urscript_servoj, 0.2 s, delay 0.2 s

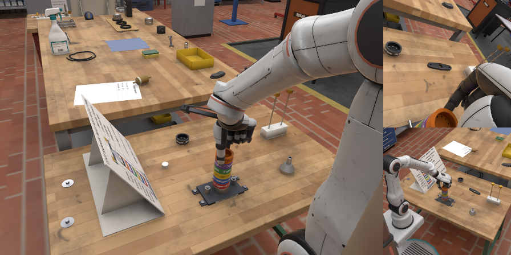R joints -1 -4 135 -61 35 74, 525 -61 168, 0 0 -100, 77 -64 0, 33, tips 22 29 176, 21 103 178, 9 64 89, -14 61 79, -31 60 72. Torso joints 505. Base. Camera -100 295 725, 78 -30 -55, -34 -94 3
servoj([-0.0206, -0.0673, 2.3574, -1.0662, 0.6064, 1.2970])
rq_move(194)
set_thumb([0.022, 0.029, 0.176])
set_index([0.021, 0.103, 0.178])
set_middle([0.009, 0.064, 0.089])
set_ring([-0.014, 0.061, 0.079])
set_little([-0.031, 0.060, 0.072])
set_torso([0.505])
set_base([0.000, 0.000, 0.0000])

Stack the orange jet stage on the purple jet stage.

servoj([-0.0206, -0.0666, 2.3586, -1.0677, 0.6056, 1.2993])
rq_move(182)
set_thumb([0.022, 0.025, 0.176])
set_index([0.021, 0.108, 0.178])
set_little([-0.030, 0.060, 0.072])
